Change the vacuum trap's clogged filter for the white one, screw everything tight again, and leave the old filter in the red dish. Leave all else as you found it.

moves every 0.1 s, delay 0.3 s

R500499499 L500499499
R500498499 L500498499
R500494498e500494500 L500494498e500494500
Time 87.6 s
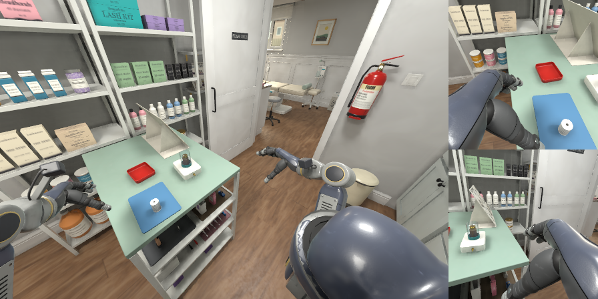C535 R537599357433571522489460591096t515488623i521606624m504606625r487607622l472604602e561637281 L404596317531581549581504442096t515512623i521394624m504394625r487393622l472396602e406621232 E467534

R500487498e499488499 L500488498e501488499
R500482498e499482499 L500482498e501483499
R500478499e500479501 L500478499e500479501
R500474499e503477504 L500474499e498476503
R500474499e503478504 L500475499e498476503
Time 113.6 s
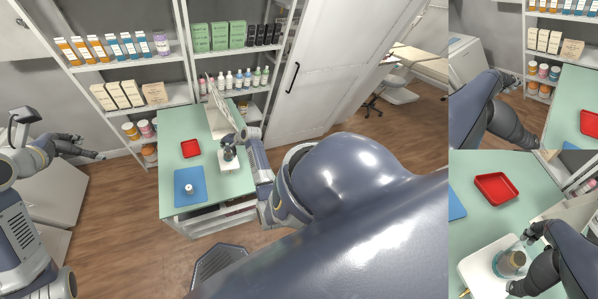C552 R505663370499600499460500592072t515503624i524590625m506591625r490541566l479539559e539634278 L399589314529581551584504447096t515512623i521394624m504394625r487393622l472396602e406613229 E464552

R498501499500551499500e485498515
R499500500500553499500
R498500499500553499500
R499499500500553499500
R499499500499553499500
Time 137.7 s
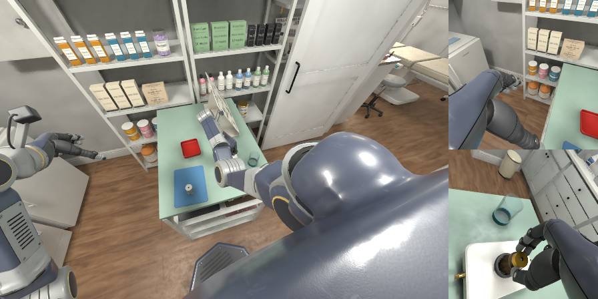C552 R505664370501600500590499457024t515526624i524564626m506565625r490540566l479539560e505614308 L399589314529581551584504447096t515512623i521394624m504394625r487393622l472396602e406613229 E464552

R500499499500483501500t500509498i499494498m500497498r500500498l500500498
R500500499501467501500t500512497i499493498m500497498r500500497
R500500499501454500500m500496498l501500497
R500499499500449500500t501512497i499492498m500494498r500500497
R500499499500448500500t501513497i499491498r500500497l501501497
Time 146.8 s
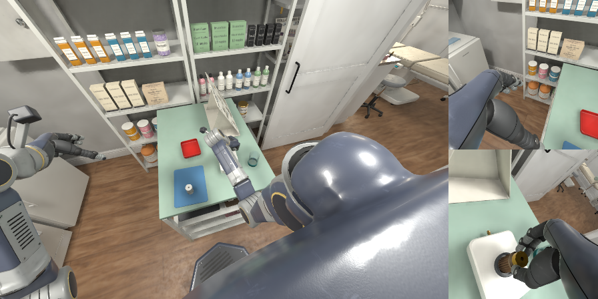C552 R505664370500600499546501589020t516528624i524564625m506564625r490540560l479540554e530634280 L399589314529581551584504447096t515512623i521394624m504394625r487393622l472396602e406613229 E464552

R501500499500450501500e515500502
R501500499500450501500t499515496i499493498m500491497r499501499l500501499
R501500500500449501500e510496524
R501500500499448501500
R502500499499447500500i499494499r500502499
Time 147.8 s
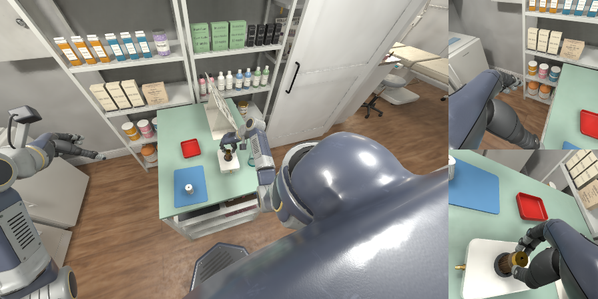C552 R505664370500600501400500509020t515528624i524563625m506563625r490543556l478541551e543628298 L399589314529581551584504447096t515512623i521394624m504394625r487393622l472396602e406613229 E464552

R501500499500447500500
R501500499500447500500
R501500499500448500500
R500500499500448499500
R500500499500447499500
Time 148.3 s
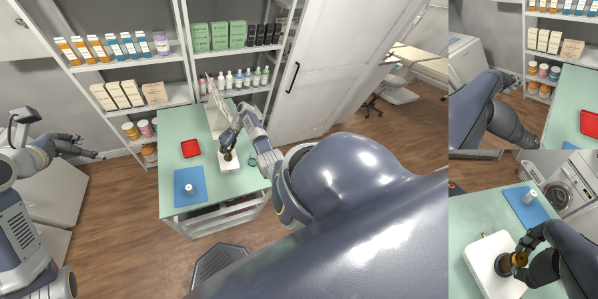C552 R505664370500600500439500420020t515528624i524563625m506564625r490543556l478541551e540611322 L399589314529581551585504447096t515512623i521394624m504394625r487393622l472396602e406613229 E464552

R501500499500452500500
R501500499500472500500
hold
hold
hold
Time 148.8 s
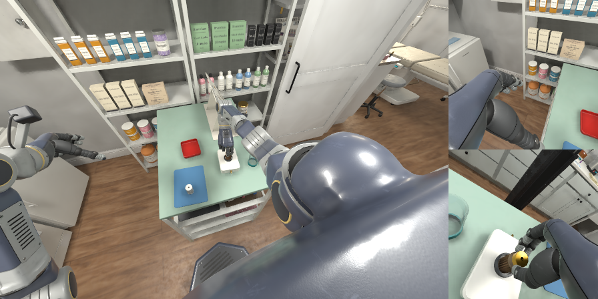C552 R505664370500600500519500402020t515529624i524563625m506564625r490543556l478541551e529600330 L399589314529581551585504447096t515512623i521394624m504394625r487393622l472396602e406613229 E464552

Rt500511497i499496498m500493497
R500500499500501500500t500503499i500499499m500498499
R500500499500506500500t500499500i500501500m500501500
R500500499501515500500t500498500i500502500m500502500
R501500498501531500500t500496500i500503500m500503500
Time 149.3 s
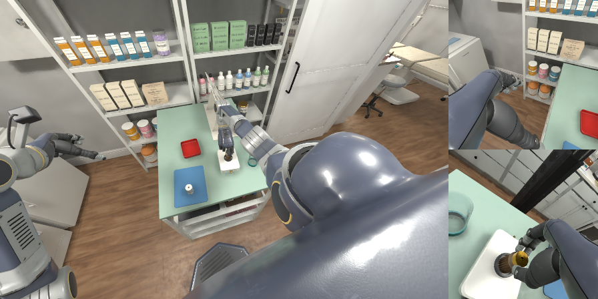C552 R505664370500600500519500402021t515528624i524564625m506564625r490543556l478541551e529600330 L399589314529581551584504447096t515512623i521394624m504394625r487393622l472396602e406613229 E464552

R501499498500545500500t500495500i500504500m500505500
R501499499500551500500t500492500i500510500m500509500r500499502l500499504e527522483
R501499498500553500500i500508500r500498506l500499503
R500499498500553500500r500498504l501498506
R500499498500553500500r500498506l501499504
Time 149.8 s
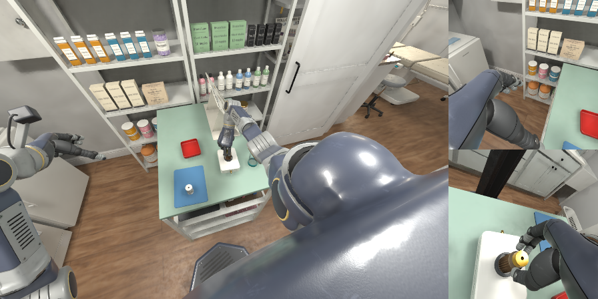C552 R505664370500600500456500410033t515522624i524570625m506571626r490543556l478541552e538607325 L399589314529581551584504447096t515512623i521394624m504394625r487393622l472396602e406613229 E464552

R500499498500552500500r500499505l501499504
R500499498500552500500l500500502
R500499498501553500500r500500502
R500499499501553500500l500500501
R499499499500552500500r500500501
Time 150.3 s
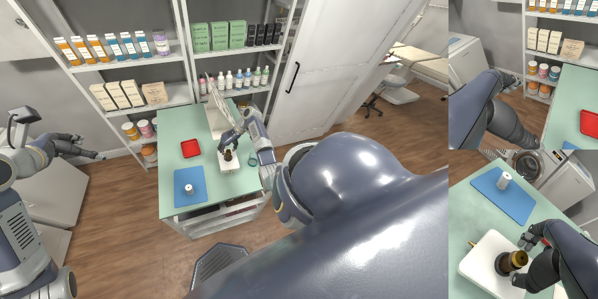C552 R505664370500600500400500500042t515518624i524575625m506576626r490540565l479539559e544625303 L399589314529581551584504447096t515512623i521394624m504394625r487393622l472396602e406613229 E464552

R499500498500552500500
R500500498500551500500
R499499499500550500500
R499499499501550499500e490503482
R499500499501550499500e487501492
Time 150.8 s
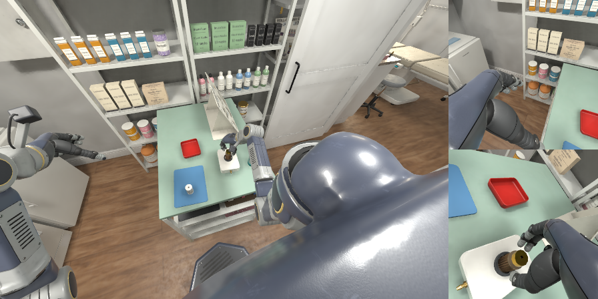C552 R506664370500600499438500578042t515518624i524575625m506576626r490540566l478539560e538634279 L399589314529581551584504447096t515512623i521394624m504394625r487393622l472396602e406613229 E464552

R498500499500549500500
R498500499500550499500e485497516
R499500500500551499500
R498500500499552499500
R499499500499553499500
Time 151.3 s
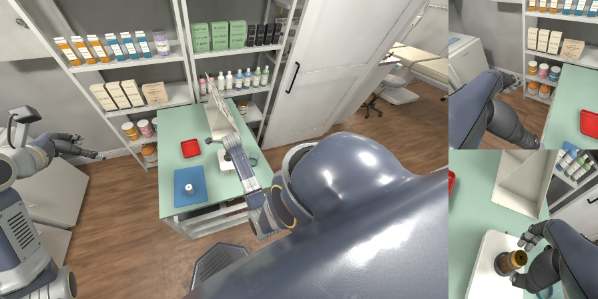C552 R506664370499600500529500596042t515518624i524575625m506576626r490540566l478539560e532635277 L399589314529581551585504447096t515512623i521394624m504394625r487393622l472396602e406613229 E464552

R499499499499553499500
R499499499499553499500
R499498498499552500500
R499498498499552500500
R500499499499552500500
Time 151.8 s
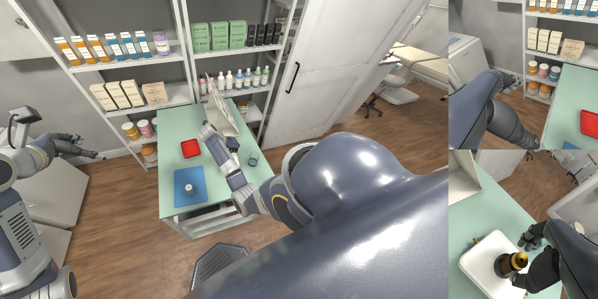C552 R506665371500600501596500527042t515518624i524575625m506576626r490540566l478539560e517627295 L399589314529581551585504447096t515512623i521394624m504394625r487393622l472396602e406613229 E464552

R500498499500537500500
R500498498500515500500
hold
hold
Rt500502500i499499500m500498499
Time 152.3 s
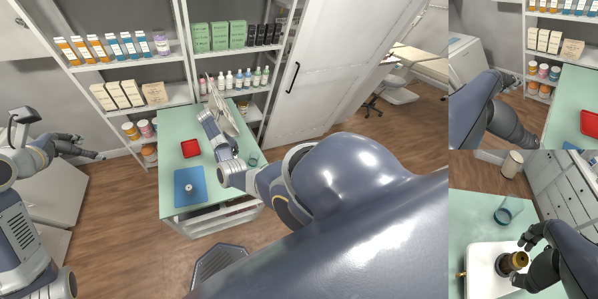C552 R505664370500600500590500456042t515518624i524575625m506576626r490540566l478539560e507615309 L399589314529581551585504447096t515512623i521394624m504394625r487393622l472396602e406613229 E464552

Rt500505500i499496500m500494499
R500500500m500495500
Rt500504500i500496500m500496500
Rt500504500i500497500m500496500
Rt500504500i500496500m500495500
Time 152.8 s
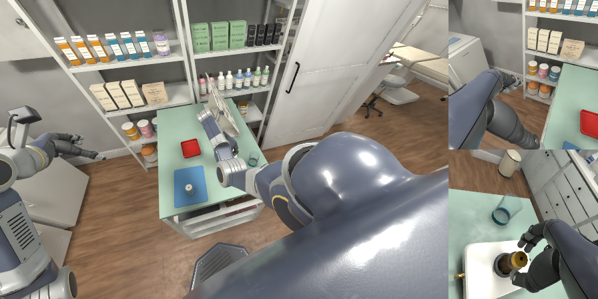C552 R505664370500600500590500456035t515522624i523572625m506571625r490540566l478539560e507615309 L399589314529581551584504447096t515512623i521394624m504394625r487393622l472396602e406613229 E464552

Rt500504500
Rt500504500i500497500m500496500
Rt500504500i500497500m500495500
Rt500499500i500497500m500500501
Ri500497501m500501500
R501499499500494500500i500496500
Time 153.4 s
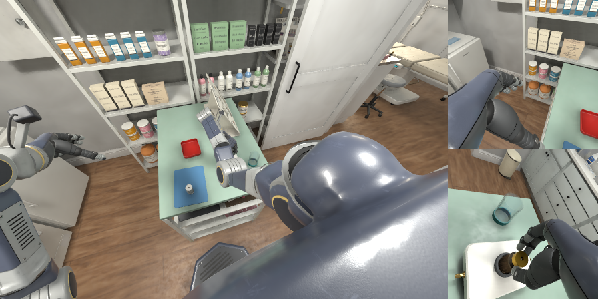C552 R505664370500600500590500456023t515527625i523566625m506565626r490540566l478539560e507615309 L399589314529581551584504447096t515512623i521394624m504394625r487393622l472396602e406613229 E464552

R501499499500486500500t501506499i500499500m500496499
R501499499500473500500t501511498i500498499m500493498r500500498l500500498
R500499499500458500500r500500497l501500497
R501499499501450500500t500511497i499496498r500500497
R501499499501448500500t500511497m500494497r500500497l501501497
R501500499500447500500t500513496i499495498m500493497r500500497
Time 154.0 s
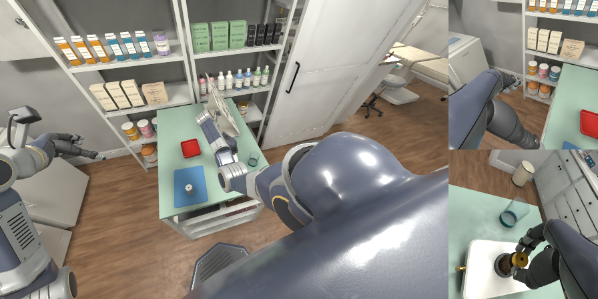C552 R505664370500600500599500486021t516528624i524564625m506564626r490540565l478539559e512622301 L399589314529581551584504447096t515512623i521394624m504394625r487393622l472396602e406613229 E464552

R501500499500447500500t499514496m500492497r500500497l500500498
R501499499500448500500t499515496i499494499r500500497l500500498
R501499499500448500500l500500498
R501500499500448500500r500501497l500501498
R501500499501449500500m499491497l500501498e516503483
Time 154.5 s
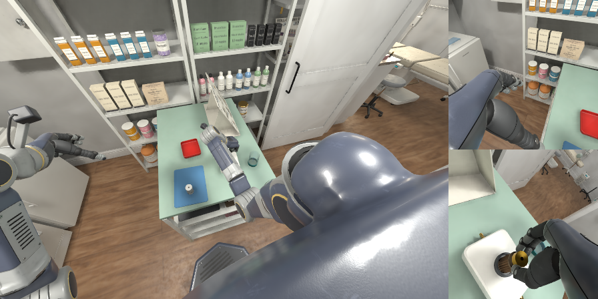C552 R505664370500600499565501576020t516528624i523564625m507564625r490540560l479540555e528633282 L399589314529581551584504447096t515512623i521394624m504394625r487393622l472396602e406613229 E464552

R501500499501450501500e515501495
R501500500500451501500r500501499l500501499e514499507
R501500500499450501500
R502500500500448501500
R501500500500447501500r499501499
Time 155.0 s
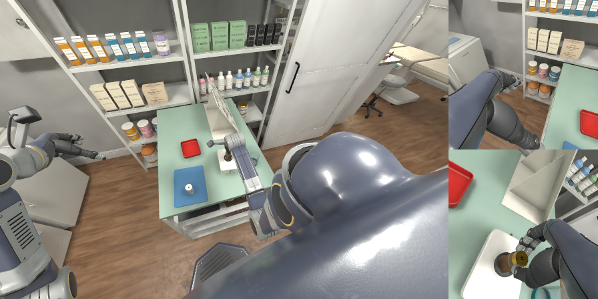C552 R505664370501600500473500596020t516529624i523564625m506564626r490541557l478541552e537635275 L399589314529581551584504447096t515512623i521394624m504394625r487393622l472396602e406613229 E464552

R501500500499447500500
R501500500499447500500
R501500499499447501500e514478549
R501500499499448501500
R501500499499448500500t498515495i500495498m500493497r500501500
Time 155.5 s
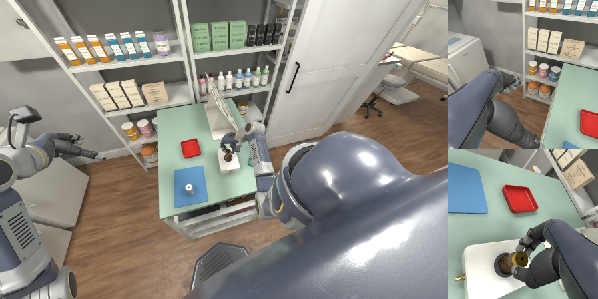C552 R505664371501600500405501530020t516528624i523564625m506563625r490542556l478542551e541630295 L399589314529581551584504447096t515512623i521394624m504394625r487393622l472396602e406614229 E464552

R501500499499447500500
R501500499499447500500
R500500499499447500500
R500499499500447499500
R500499499500447499500
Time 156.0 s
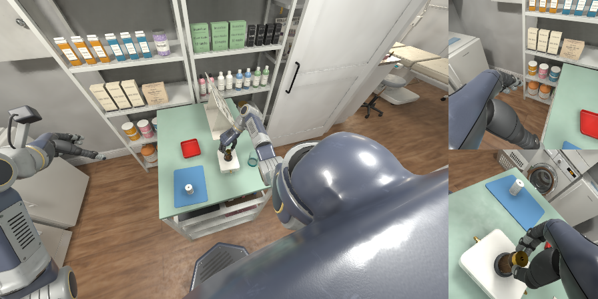C552 R505664370500600501430500429020t515529624i524564625m506564625r490543556l478542551e542613320 L399589314529581551585504447096t515512623i521394624m504394625r487393622l472396602e406613229 E464552

R500499499500448499500
R500499499499460499500
R500499498499481499500
R501499498500495500500
hold
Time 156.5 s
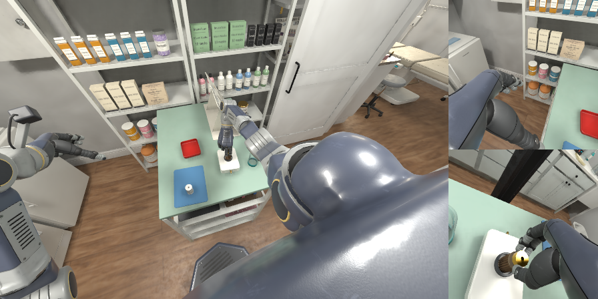C552 R505664371500600501510501401020t515529624i524564625m506564625r490543556l478542551e529600330 L399589314529581551585504447096t515512623i521394624m504394625r487393622l472396602e406613229 E464552

hold
Rt500507498i499497499m500495498
R500500498500502499500t501500500i500501500m500499500
R500499499500507499500t500499500i500502500m500501500
R500499499500515500500t500498500i500503500m500503500
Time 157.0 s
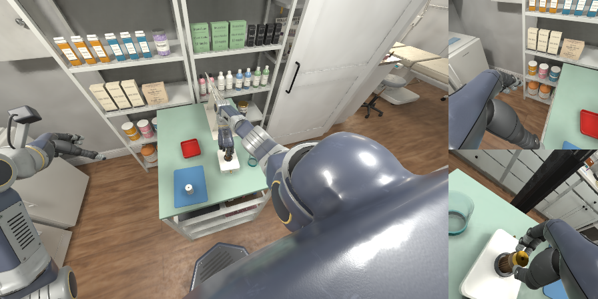C552 R505664370500600500520500402020t514529624i524564625m506564625r490543556l478542551e529600330 L399589314529581551584504447096t515512623i521394624m504394625r487393622l472396602e406613229 E464552

R501500498500530500500t500497500i500504500m500504500
R501500498500545500500t500492500i500508500m500509500r500499502l500499501
R501499498501552500500r500498504l500498504
R501498498501553500500i500505501r500499503l500499503e527531474
R501498498500552500500t501497501r500499506l501498503
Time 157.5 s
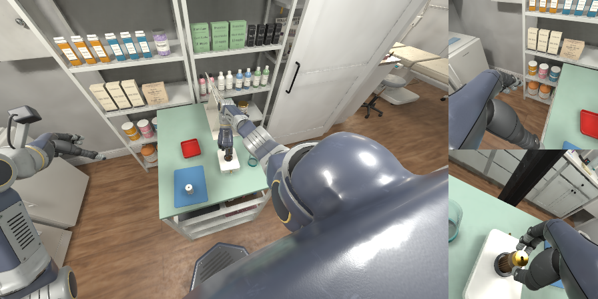C552 R505664370501600500485500401028t514525624i524568625m506568625r490543556l478542551e535604328 L399589314529581551584504447096t515512623i521394624m504394625r487393622l472396602e406613229 E464552

R500499498500552501500m501501500l501498503
R500500498500553500500r500499505
R500499499500553500500r500500502l501500502
R499499499500552500500r500500502
R500499498500552500500l500501501
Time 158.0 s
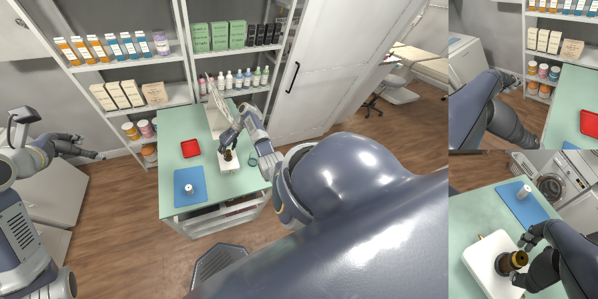C552 R505664370500600500408500460042t515518625i524575626m506575625r490540564l479538557e544622308 L399589314529581551584504447096t515512623i521394624m504394625r487393622l472396602e406613229 E464552

R500499498500553500500l500500501
R499500499500552500500l500500501
R499500499501551499500
R499499499501550499500
R499499499500550500500e490503482
